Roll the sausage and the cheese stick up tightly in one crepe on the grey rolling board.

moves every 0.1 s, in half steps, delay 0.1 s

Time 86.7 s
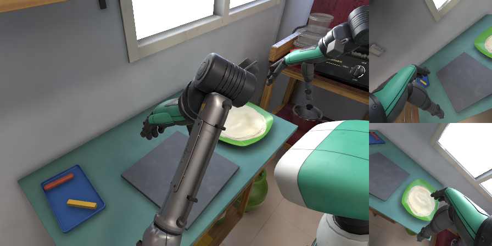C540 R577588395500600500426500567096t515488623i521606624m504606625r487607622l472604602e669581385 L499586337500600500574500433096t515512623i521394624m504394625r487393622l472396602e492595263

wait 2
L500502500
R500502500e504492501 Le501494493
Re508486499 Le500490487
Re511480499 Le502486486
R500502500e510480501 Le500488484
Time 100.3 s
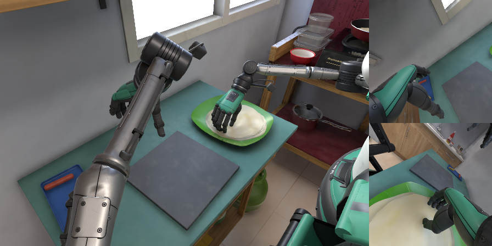C540 R543644416494600494433492426038t515520624i521573625m504573626r488574622l472576609e639591418 L478586355500600500574500433096t515512623i521394624m504394625r487393622l472396602e481557257

R501502501503500497500m500498500r500494500l500494500
R503504503t500507499i500496499m500497499r500493500l500493500
R505504503t501513498i500493499m500495499r500494500l500494500
R505502503t501513498i500493499m500495499
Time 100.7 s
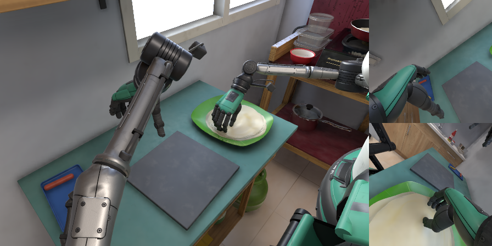C540 R543644417496600496433494426031t515524624i521569625m504570625r488567622l472570609e639591418 L478586355500600500574500433096t515512623i521394624m504394625r487393622l472396602e481557257

R504502504t501510498i500494499m500496499r500498500l500497500
R504500504t500507498i500495499m500496499r500497500l500496500
R504500504t500505499i500496500m500496500r500496500l500496500
R504500502i500497500m500497500
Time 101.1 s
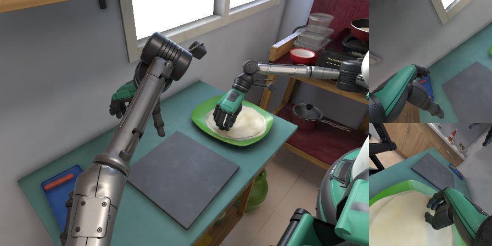C540 R544644418496600496433494426011t516537621i521562624m504564624r488563622l472565610e639591418 L478586355500600500574500433096t515512623i521394624m504394625r487393622l472396602e481557257

R504500502t500503500i500497500m500497500r500497500l500497500
R504500504t500503499i500496499m500497499r500497500l500497500
R504500504t500503499r500497500l500497500
R504500504t500503500i500497500m500497500r500497500l500498500
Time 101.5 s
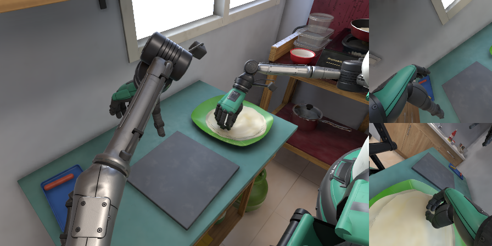C540 R545645418496600496433494426003t516541621i521557623m504560624r488559622l472561610e640591418 L478586355500600500574500433096t515512623i521394624m504394625r487393622l472396602e481557257

R504500504
R504500504t499493504i500502502m500499502r500497500l501496500
R505500503t499495504i500500502m500498502r500495500l501494500
R505500503t499497502i500499501m500497501r500495500l500494500
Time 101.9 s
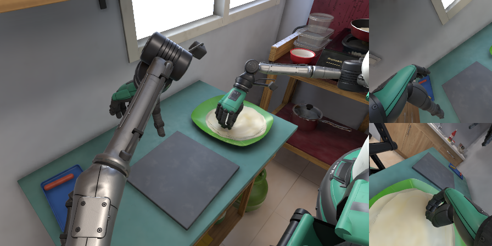C540 R546644419495600495433494426003t516540623i521557625m504559625r488556622l472557610e640591418 L478586355500600500574500433096t515512623i521394624m504394625r487393622l472396602e481557257

Rt499502501i500496500m500495500r500494500l500494500
Rt500503501i500495500m500494500r500494500l500495500
Ri500495500m500494500
Rt500505500i500494499m500494499
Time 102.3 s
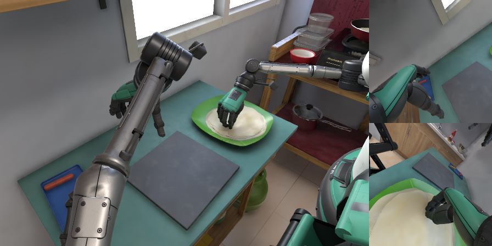C540 R546644420495600495433494426000t515542625i521553626m504553626r487548622l472550610e641591418 L478586355500600500574500433096t515512623i521394624m504394625r487393622l472396602e481557257

Ri500494498m500494499
Rt500505498i500496499m500498499
Rt501511496i499493498m500498499
Rt501516494i498490496m500497498
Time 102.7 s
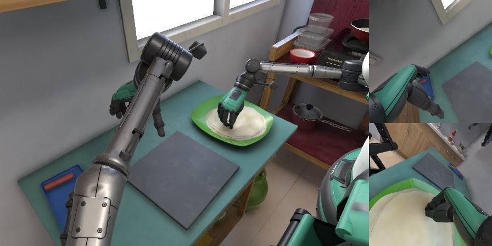C540 R546644420496600496433494426000t515542625i522552626m504548626r488547622l472549610e641591418 L479586355500600500574500433096t515512623i521394624m504394625r487393622l472396602e481557257

hold
R500500500i499490496
R500496500
R501492501
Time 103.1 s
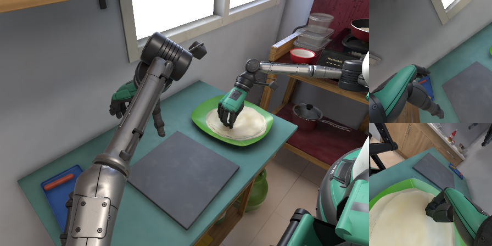C540 R546644420496600496433494426000t514545624i521552626m504549625r488547622l472549610e641591418 L479586355500600500574500433096t515512623i521394624m504394625r487393622l472396602e481557257

R501488501
R501484501m501496498
R501482501
R501482501
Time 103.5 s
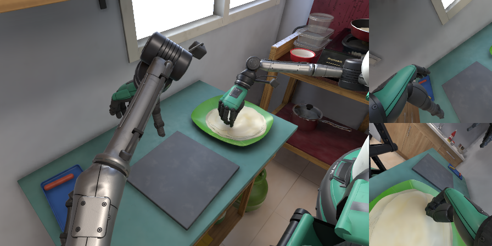C540 R547642420496600495433494426000t514545624i521552626m504549625r488547622l472549610e641590418 L478586355500600500574500433096t515512623i521394624m504394625r487393622l472396602e481557257

R500486500t501501500i500497499m500501500r500504500l500504500
R500490500
R500492500t501502499
Rt501504498
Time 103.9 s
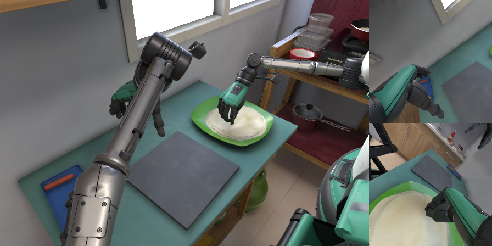C540 R547639420496600496433494426000t515544625i522552626m504550625r488550622l472553610e641589418 L478586355500600500574500433096t515512623i521394624m504394625r487393622l472396602e481557257

R499498499i499496498m500499499
Rt501507498i499494498
Rt501510497i499493498m500498499
Rt501511496i499492497
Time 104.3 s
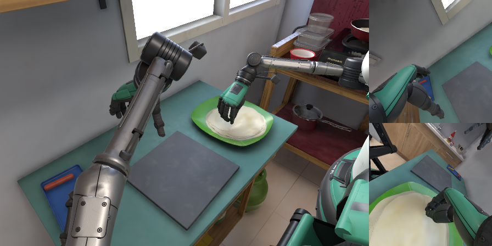C540 R547639420496600496433494426000t515544624i521552626m504550625r488551622l472553610e641589418 L478586355500600500574500433096t515512623i521394624m504394625r487393622l472396602e481557257

Rt501505498i499495498m500499500
Rt501504498
Rt502506498i500494498m500499499
Rt502508497i500493498m501498499
Rt502509497
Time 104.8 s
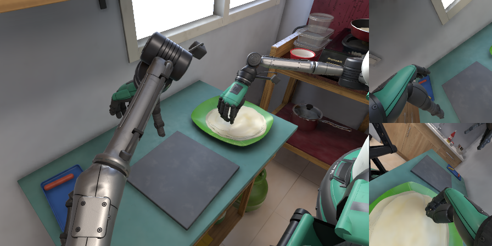C540 R547639420496600496433494426000t514544624i521552626m504549625r488551622l472553610e641589418 L478586355500600500574500433096t515512623i521394624m504394625r487393622l472396602e481557257

Rt501508497
Rt501506498i499495498m500499499
hold
hold
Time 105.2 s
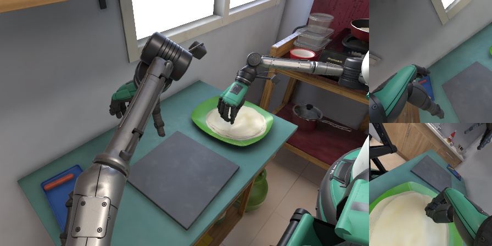C540 R547639420496600496433494426000t515544624i522551626m504550625r488551622l472553610e641589418 L478586355500600500574500433096t515512623i521394624m504394625r487393622l472396602e481557257

Rt501506498
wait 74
Rt502507498
hold
hold
hold
hold
hold
hold
hold
hold
hold
hold
hold
hold
hold
hold
hold
hold
hold
hold
hold
hold
hold
hold
hold
hold
hold
hold
hold
hold
hold
hold
Rt502507498
hold
hold
hold
hold
hold
Rt501507498
hold
Rt501506498
Ri499497499
Rm500499500
hold
hold
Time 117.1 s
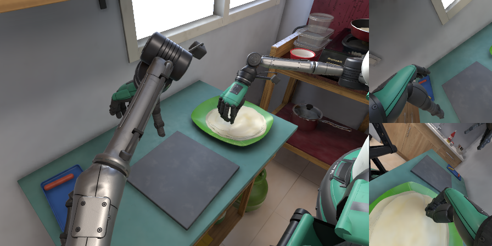C540 R547639420496600496433494426000t514544624i521551626m504550625r488551622l472553610e641589418 L478586355500600500574500433096t515512623i521394624m504394625r487393622l472396602e481557257

Rt501505498
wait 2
Rt502507498i500496498m500499499
hold
Ri500496498
Ri500499500
R500500500500504500500t502506498i500501500m500500499r500501500
